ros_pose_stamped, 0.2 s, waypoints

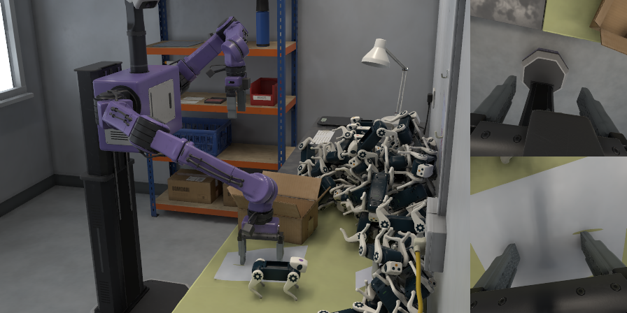R 602 -431 763, 0 0 -100, -100 -10 0, 91. L 398 16 1069, 0 0 -100, 0 -100 0, 94. Camera 985 -1773 1512, -30 90 -31, 95 31 -3
right_pose: {position: {x: 0.6019, y: -0.4314, z: 0.7630}, orientation: {x: 0.741, y: -0.672, z: 0.000, w: 0.000}}
right_gripper: {position: 0.0914}
left_pose: {position: {x: 0.3976, y: 0.0163, z: 1.0686}, orientation: {x: 1.000, y: 0.001, z: 0.000, w: 0.000}}
left_gripper: {position: 0.0940}

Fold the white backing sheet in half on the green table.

right_pose: {position: {x: 0.6021, y: -0.4316, z: 0.7618}, orientation: {x: 0.741, y: -0.671, z: 0.000, w: 0.001}}
right_gripper: {position: 0.0920}
left_pose: {position: {x: 0.3981, y: 0.0159, z: 1.0684}, orientation: {x: 1.000, y: 0.001, z: 0.000, w: 0.000}}
